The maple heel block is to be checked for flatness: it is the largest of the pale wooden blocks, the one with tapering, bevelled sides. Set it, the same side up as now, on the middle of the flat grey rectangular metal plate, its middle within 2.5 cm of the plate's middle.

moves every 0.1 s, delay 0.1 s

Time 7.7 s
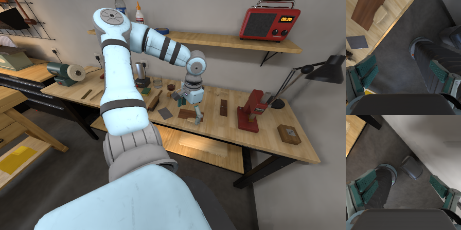C547 R658614203500600500545500411120e602575194 L521598346500600500545500411120e464521345

hold
L501500501
L503500507501499498500
L506500518503498495500
L509500530506496491500
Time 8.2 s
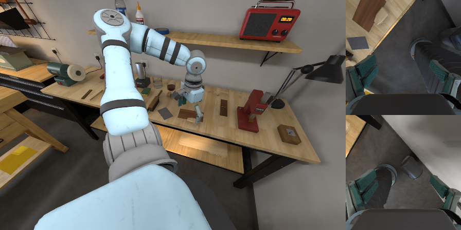C546 R658614203500600500545500411120e602575194 L522598348502600501546500411120e464522345

L510501541508494489500
L510504550509491488500
L509508558509487488500
L507514561509484488500e493562508
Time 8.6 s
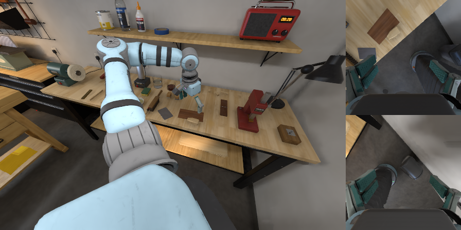C547 R658614203500600500545500411120e602575194 L526599366517598511555500416120e458537349

L504523558509481490500e500573506
L503533552507479493500
L502542542504478496500
L505551530501479499500
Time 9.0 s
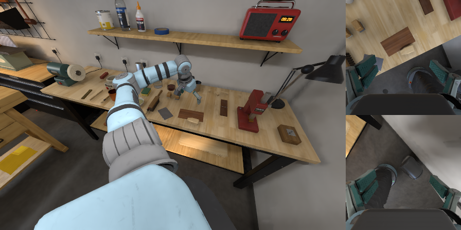C547 R658613203500600500545500411120e602575194 L528610389525594523575496434120e458565351

L508554515498481502500
L513553501496483504500
L516550490495486506500
L517541483495490506500
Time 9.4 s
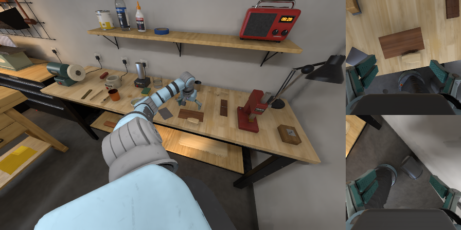C547 R658613203500600500545500411120e602575194 L531633394517596522589495455120e473590347

L516533481496493506500
L513524483497496505500
L509514488498498503500
L504506494
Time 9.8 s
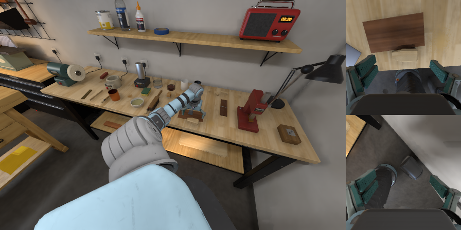C547 R658614203500600500545500411120e602575194 L537646387507598516593499463120e487601341

hold
L500500500500500500500
hold
hold
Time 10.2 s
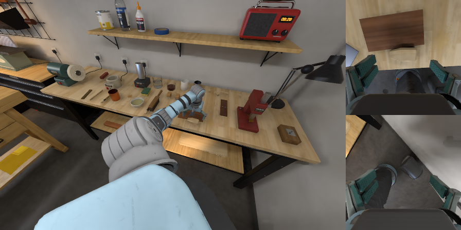C547 R658613203500600500545500411120e602575194 L538646387506598516593500463120e489602340

L501511501
L501526503
L501531503
L501528503
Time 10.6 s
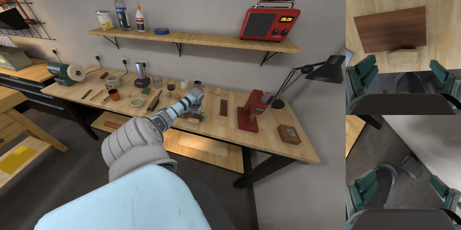C547 R658614203500600500545500411120e602575194 L538653388506599515593500463120e490603339

L501517502
hold
hold
L499500500501500500460
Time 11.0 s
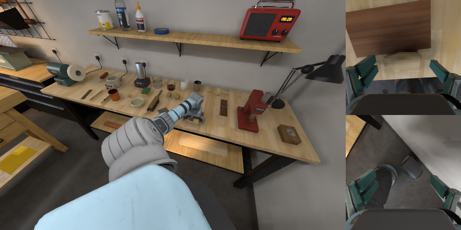C547 R658614203500600500545500411120e602575194 L539659388506599516593500463120e492605337

L499500500501500500460
L500500500500500500460
hold
hold
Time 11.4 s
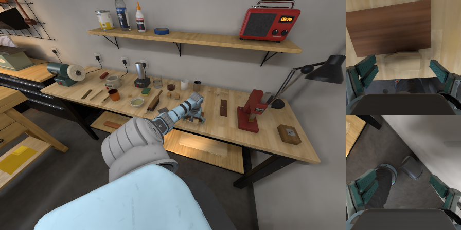C547 R658614203500600500545500411120e602575194 L539659388506598516593500463119e492605337

L500500500500500500460
L500500500500500500471
hold
L500499500
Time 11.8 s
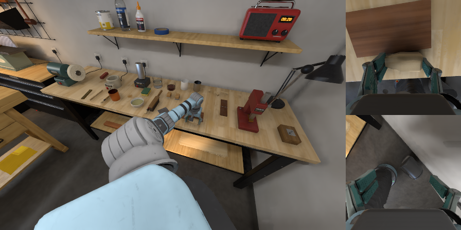C547 R658614203500600500545500411120e602575194 L539660388506599516593500463082e492605337

L499492500
L497483501
L493476503
L488473506
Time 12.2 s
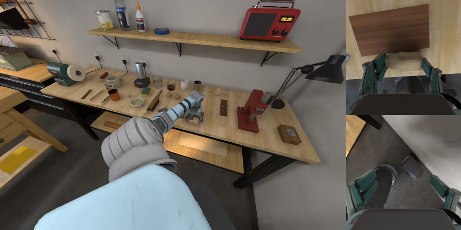C547 R658614203500600500545500411120e602575194 L538655388506598516593500463082e491604338

L489480505
L494491502
hold
hold
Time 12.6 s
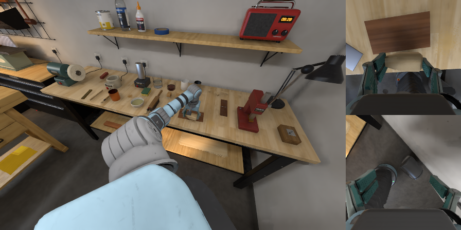C547 R658613203500600500545500411120e602575194 L535648390506598516593500463082e487601341

L488498506
L474495512
L460494518
L453495521
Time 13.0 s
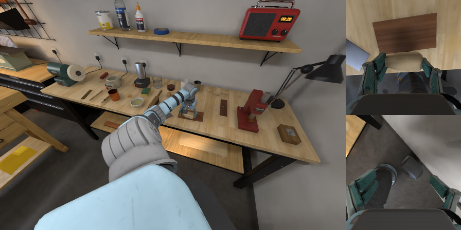C547 R658614203500600500545500411120e602575194 L527647394507598516593500463082e481599343

L450497523
L449498523
L450500523
L450502523
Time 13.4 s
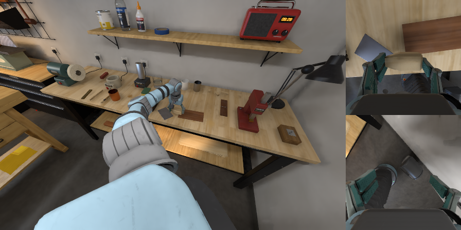C547 R658613203500600500545500411120e602575194 L507646403507599516593499463082e467589346

L456508520
L463514517
L476520512
L488524506
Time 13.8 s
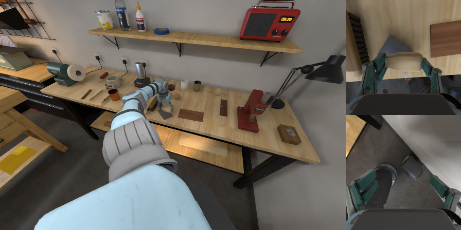C547 R658613203500600500545500411120e602575194 L489651411508599515593498463082e462583348

L496522502
L500517500
L502509499
hold
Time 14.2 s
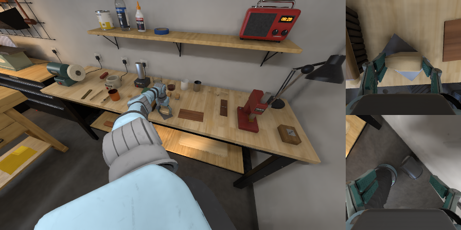C547 R658614203500600500545500411120e602575194 L487659412507599516593500463082e467588347

L500501498
L500501499500500500500
hold
L500501500500500500522
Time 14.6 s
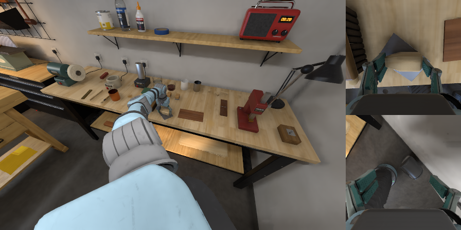C546 R658614203500600500545500411120e602575194 L487659412506598516593500463082e467588347

hold
hold
hold
L500498500
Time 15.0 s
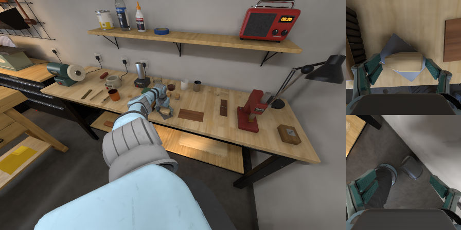C547 R658614203500600500545500411120e602575194 L487659412506598516593500463104e467588347

L500489498
L499479497
L498471495
L497467494
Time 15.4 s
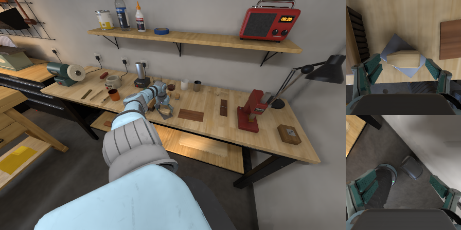C547 R658614203500600500545500411120e602575194 L487653411506598517593501464104e463585347

L497467494
L498473495
L500483496
hold
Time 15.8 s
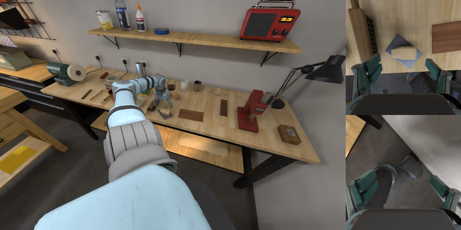C547 R658613203500600500545500411120e602575194 L486641410506598517593501463104e455571349

hold
hold
hold
hold
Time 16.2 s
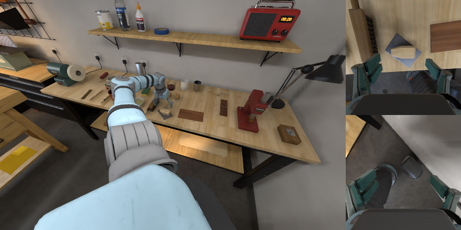C547 R658614203500600500545500411120e602575194 L486641409506598516593500463104e454567349

hold
L499499499
hold
hold
hold
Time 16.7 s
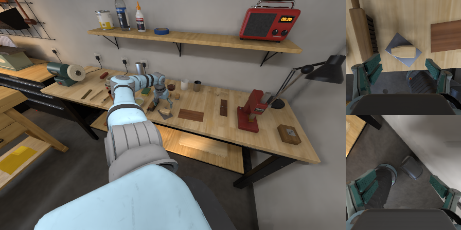C547 R658614203500600500545500411120e602575194 L486640409506598516593500463104e454566350

hold
hold
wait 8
L500500500
hold
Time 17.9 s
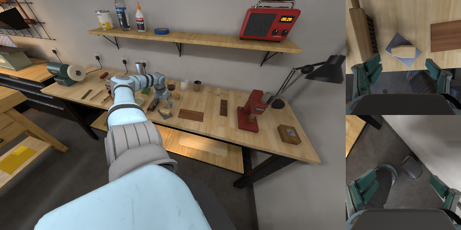C547 R658614203500600500545500411120e602575194 L486640409506598516593500463104e454566349

done
